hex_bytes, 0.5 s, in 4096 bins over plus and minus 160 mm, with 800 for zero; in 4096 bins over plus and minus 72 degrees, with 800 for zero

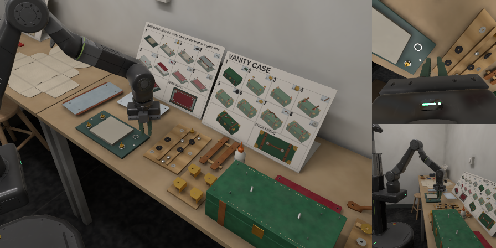R -146 774 893, 0 100 0, 100 0 6, 15. Base. Camera 834, 0 64 77, 100 0 0

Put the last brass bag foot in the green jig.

95FD847F6800800800DD3800800800
